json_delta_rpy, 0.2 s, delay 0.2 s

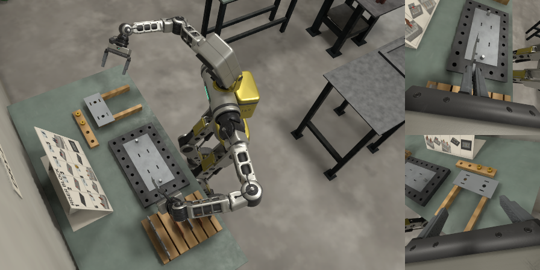R 518 -326 160, 42 65 -64, 84 -54 0, 108. L 380 389 140, 20 -67 -72, -94 -34 5, 5. Base. Camera 514 955 1658, -21 -47 -86, -97 22 12

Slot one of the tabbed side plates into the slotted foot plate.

{"left": {"position": {"x": 2.7, "y": -44.6, "z": -5.4}, "rotation": {"roll": -0.3, "pitch": 0.9, "yaw": 0.0}, "grip": 0.00}}
